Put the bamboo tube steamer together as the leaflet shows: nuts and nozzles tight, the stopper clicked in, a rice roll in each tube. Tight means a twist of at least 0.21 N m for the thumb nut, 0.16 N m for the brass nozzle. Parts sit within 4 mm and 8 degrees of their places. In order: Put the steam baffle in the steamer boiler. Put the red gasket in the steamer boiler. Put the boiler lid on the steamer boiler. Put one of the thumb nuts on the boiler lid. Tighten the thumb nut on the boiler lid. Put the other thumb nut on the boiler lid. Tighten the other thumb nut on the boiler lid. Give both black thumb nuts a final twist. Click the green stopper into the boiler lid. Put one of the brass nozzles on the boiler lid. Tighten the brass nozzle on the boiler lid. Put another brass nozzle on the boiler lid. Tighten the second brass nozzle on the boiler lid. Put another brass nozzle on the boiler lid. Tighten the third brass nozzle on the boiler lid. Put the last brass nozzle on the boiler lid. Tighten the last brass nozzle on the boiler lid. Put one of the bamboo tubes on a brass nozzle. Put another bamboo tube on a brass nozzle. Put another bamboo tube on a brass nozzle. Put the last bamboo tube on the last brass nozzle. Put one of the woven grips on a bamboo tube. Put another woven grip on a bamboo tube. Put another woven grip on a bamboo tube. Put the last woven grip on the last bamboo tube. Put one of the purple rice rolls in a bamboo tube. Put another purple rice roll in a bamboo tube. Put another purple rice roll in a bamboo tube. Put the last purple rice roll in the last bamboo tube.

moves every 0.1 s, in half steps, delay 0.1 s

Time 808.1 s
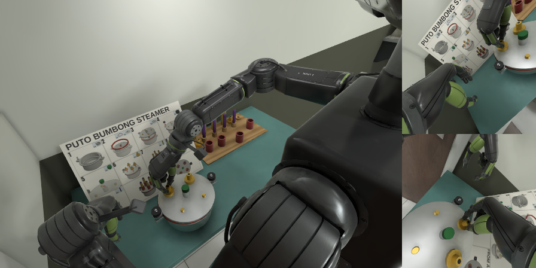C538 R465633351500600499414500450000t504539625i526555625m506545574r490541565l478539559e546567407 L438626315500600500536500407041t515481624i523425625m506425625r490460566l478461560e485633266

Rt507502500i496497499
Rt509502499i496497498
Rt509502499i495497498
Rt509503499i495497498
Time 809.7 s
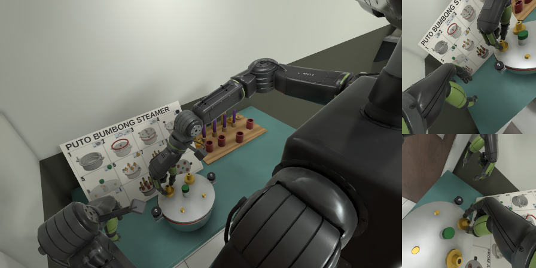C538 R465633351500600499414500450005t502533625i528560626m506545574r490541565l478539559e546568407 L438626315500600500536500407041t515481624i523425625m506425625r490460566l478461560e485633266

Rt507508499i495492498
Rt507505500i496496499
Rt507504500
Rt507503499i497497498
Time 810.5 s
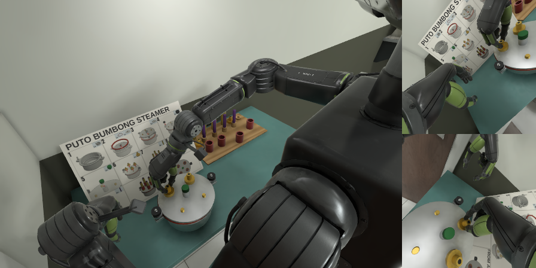C538 R465633351500600499414500449002t507535625i521558626m506545574r490541565l478539559e546568407 L438626315500600500536500407041t515481624i523425625m506425625r490460566l478461560e485633266

Rt510506499
hold
Rt505499500i498501500
Rt504496500i499504500
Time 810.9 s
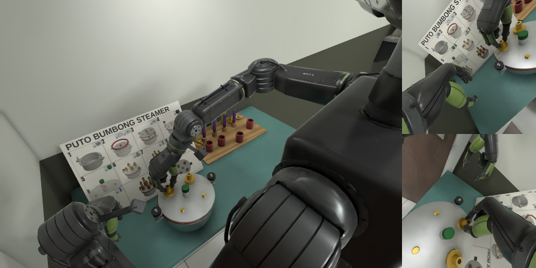C538 R465633351500600499414500449005t513533625i516560626m506545574r490541565l478539559e546568407 L438626315500600500536500407041t515481624i523425625m506425625r490460566l478461560e485633266

Rt502496499i499505499
Rt497497499i503503499
Rt491500500i509500500
Rt487504500i512496500
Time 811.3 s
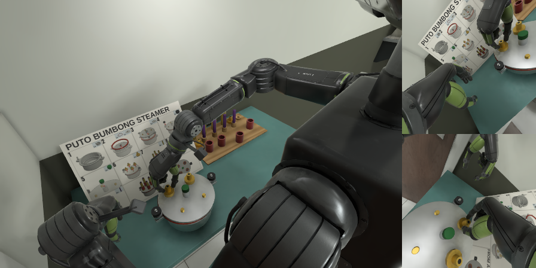C538 R465633351500600499414500450011t514529625i517564625m506545574r490541565l478539559e546568407 L438626315500600500536500407041t515481624i523425625m506425625r490460566l478461560e485633266

Rt488507500i511494500
Rt495508500i505493500
Rt502508500i499493499
Rt507508499i495492498
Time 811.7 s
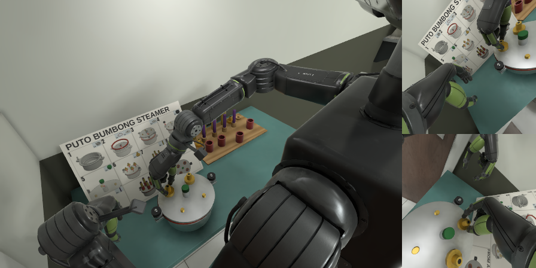C538 R465633351500600499414500450001t502535625i529558626m506545574r490541565l478539559e546568407 L438626315500600500536500407041t515481624i523425625m506425625r490460566l478461560e485633266

Rt507505500
Rt507504500i497496499
Ri497497499
Rt507503499i496497499
Rt508503499i495498499
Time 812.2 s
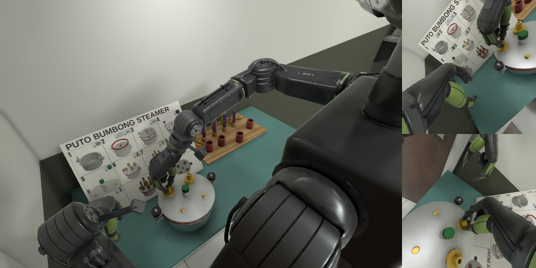C538 R465633351500600499414500449000t505537625i525555626m506545574r490541565l478539559e546568407 L438625315500600500536500407041t515481624i523425625m506425625r490460566l478461560e485633266

Rt510503498i495497498
Rt510504498i495497498
Rt510505498i496496498
Rt509506499
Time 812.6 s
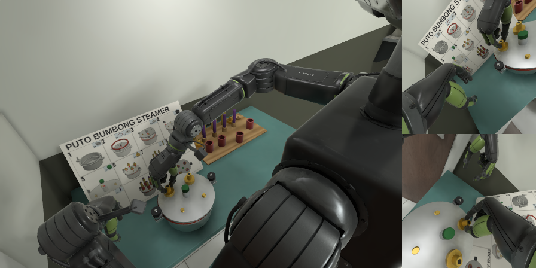C538 R465633351500600499414500449004t510533625i519559626m506545574r490541565l478539559e546568407 L438626315500600500536500407041t515481624i523425625m506425625r490460566l478461560e485633266

Rt505499500i497501500
Rt503497500i498503500
Rt503495500i499505500
Rt499497500i501504500
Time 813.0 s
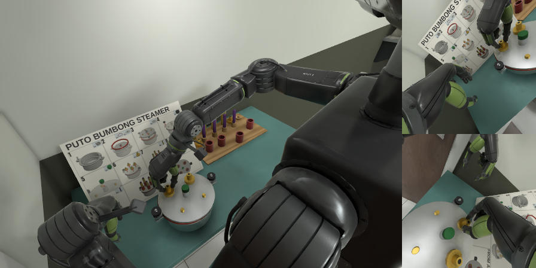C538 R465633351500600499414500449008t515531625i515562626m506545574r490541565l478539559e546568407 L438625315500600500536500407041t515481624i523425625m506425625r490460566l478461560e485633266

Rt493499500i506502500
Rt488503500i511497500
Rt487506500i512494500
Rt492507500i507493500
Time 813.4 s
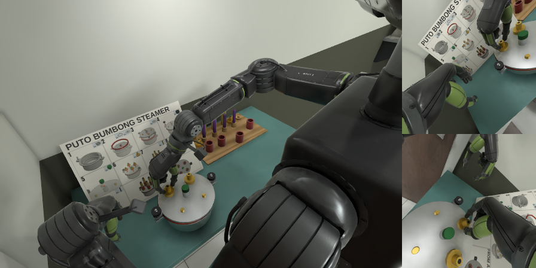C538 R465633351500600499414500450009t507530625i524563626m506545574r490541565l478539559e546568407 L438626315500600500536500407041t515481624i523425625m506425625r490460566l478461560e485633266

Rt499508500i501493499
Rt505509499i496492498
Rt507508499i495492498
Rt507504499i497496499
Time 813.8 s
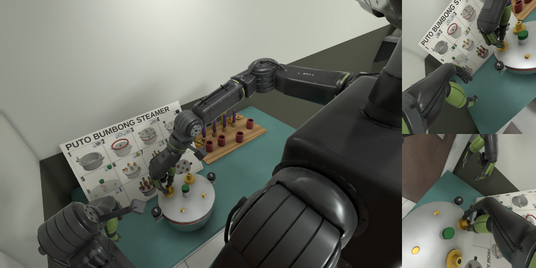C538 R465633351500600499414500450000t503538625i526555625m506545574r490541565l478539559e546568407 L438626315500600500536500407041t515481624i523425625m506425625r490460566l478461560e485633266

Ri497497499
Rt508503500i497497499
Rt508503499i496497498
Rt509504499i495497498
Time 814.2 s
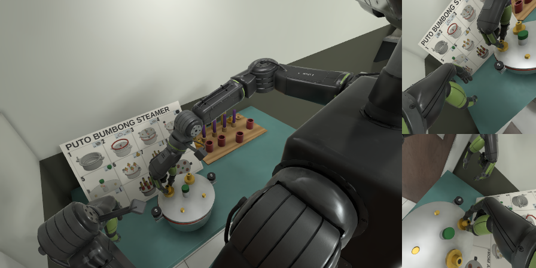C538 R465633351500600499414500449000t505536625i524556626m506545574r490541565l478539559e546568407 L438626315500600500536500407041t515481624i523425625m506425625r490460566l478461560e485633266

Rt510504499i495497498
Rt510505499i495496499
Rt510506499
hold
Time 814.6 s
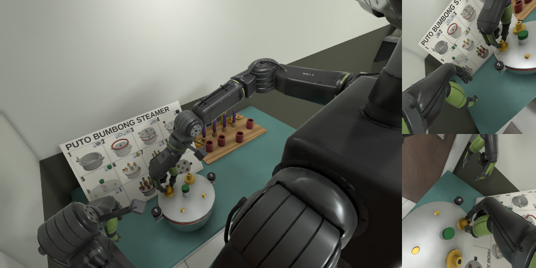C538 R465633351500600499414500449004t510533625i517560626m506545574r490541565l478539559e546568407 L438626315500600500536500407041t515481624i523425625m506425625r490460566l478461560e485633266

Rt505498500i499502500
Rt504495500i499505500
Rt501496499
Rt496498500i504503500
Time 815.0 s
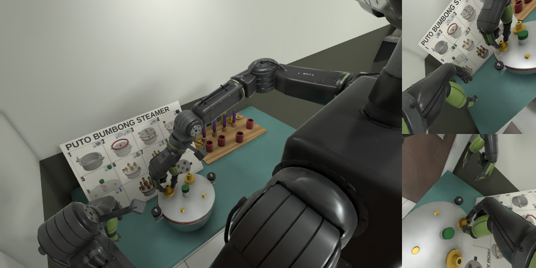C538 R465633351500600499414500449009t516530625i516563626m506545574r490541565l478539559e546568407 L438626315500600500536500407041t515481624i523425625m506425625r490460566l478461560e485633266

Rt489501500i509499500
Rt487505500i512495500
Rt490507499i509493499
Rt497508500i504493499
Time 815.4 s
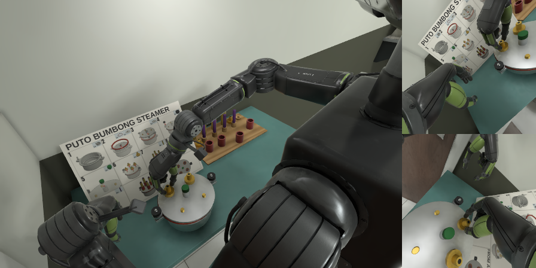C538 R465633351500600499414500450007t504531625i526562626m506545574r490541565l478539559e546568407 L438626315500600500536500407041t515481624i523425625m506425625r490460566l478461560e485633266

Rt503508500i498492499
Rt506508500i495492499
Rt507505500i496495499
hold
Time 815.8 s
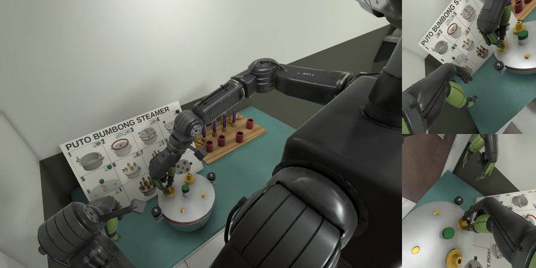C538 R465633351500600499414500450000t504537625i525555626m506545574r490541565l478539559e546568407 L438625315500600500536500407041t515481624i523425625m506425625r490460566l478461560e485633266

Rt507504499i497497498
Rt508503499i496497498
Rt509503498i495497498
R502498500t510504498i495497498
Rt510505498i495496498
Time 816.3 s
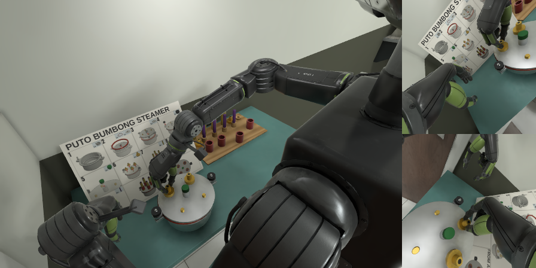C538 R465633351500600499414500449001t506535625i522557626m506545574r490541565l478539559e546568407 L438626315500600500536500407041t515481624i523425625m506425625r490460566l478461560e485633266

Rt510506498i496495498
Rt509507499
Rt505500500i498501500
Rt504497500i499504500
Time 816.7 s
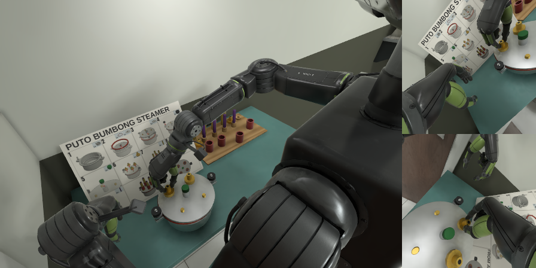C538 R465633351500600499414500449005t513532625i516559626m506545574r490541565l478539559e546568407 L438626315500600500536500407041t515481624i523425625m506425625r490460566l478461560e485633266

Rt503496500i499505500
Rt498497500i502504500
Rt492500500i507501500
Rt487504500i512497500
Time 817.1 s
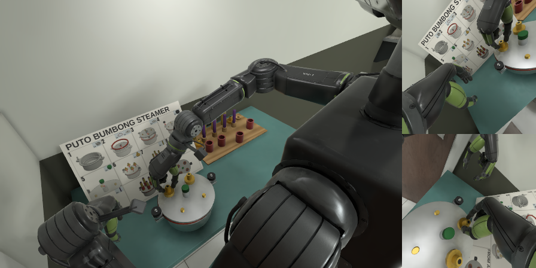C538 R465633351500600499414500450011t516529625i516564626m506545574r490541565l478539559e546568407 L438625315500600500536500407041t515481624i523425625m506425625r490460566l478461560e485633266

Rt487507500i511494500
Rt493507500i506493500
Rt501508499i500492499
Rt507508499i496492498
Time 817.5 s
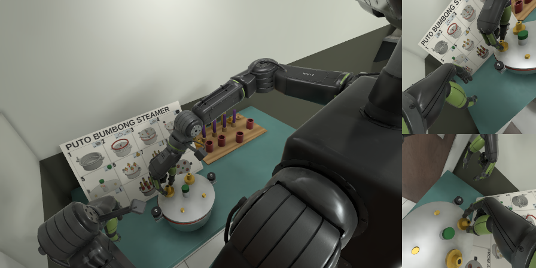C538 R465633351500600499414500450004t501534625i529559626m506545574r490541565l478539559e546568407 L438626315500600500536500407041t515481624i523425625m506425625r490460566l478461560e485633266

Rt507507499i495493498
Rt506503500i496496499
Rt506502500i497497499
Rt508502500i497497499
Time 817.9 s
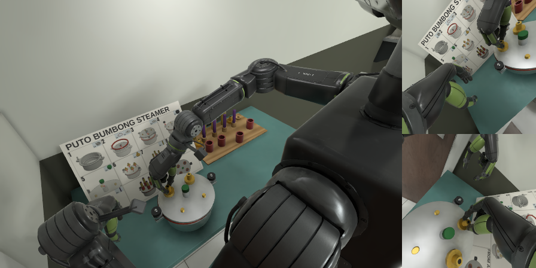C538 R465633351500600499414500449000t504538625i525555625m506545574r490541565l478539559e546568407 L438626315500600500536500407041t515481624i523425625m506425625r490460566l478461560e485633266

Rt508502499i496498498
Rt509503499i495497498
Rt509503498i495497498
Rt509504499i495496499
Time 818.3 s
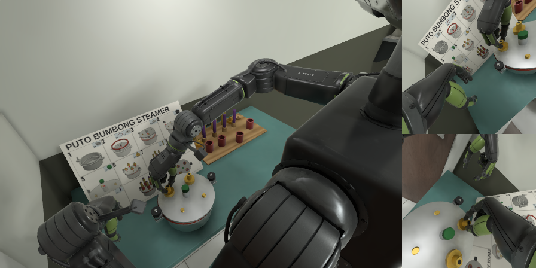C538 R465633351500600499414500449000t507536625i521557625m506545574r490541565l478539559e546568407 L438626315500600500536500407041t515481624i523425625m506425625r490460566l478461560e485633266

Rt509505499
hold
Rt504497500i499503500
Rt502494500i499505500
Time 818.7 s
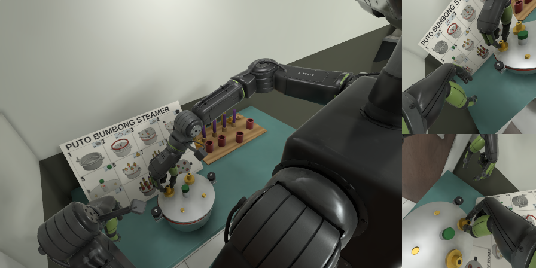C538 R465633351500600499414500449004t514534625i516560626m506545574r490541565l478539559e546568407 L438626315500600500536500407041t515481624i523425625m506425625r490460566l478461560e485633266

Rt500494500i500505500
Rt494497500i505502500
Rt489502500i511498500
Rt487506500i513495500
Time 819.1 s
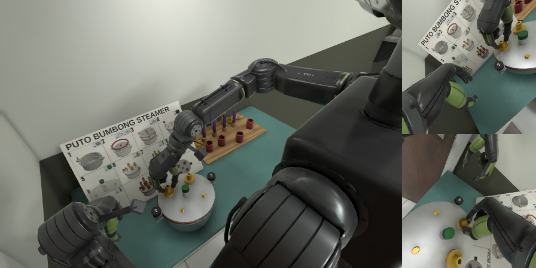C538 R465633351500600499414500450012t514528625i517564626m506545574r490541565l478539559e546568407 L438625315500600500536500407041t515481624i523425625m506425625r490460566l478461560e485633266

Rt491507500i508494500
Rt498508500i502493499
Rt504508499i497492498
Rt507508499i495492498
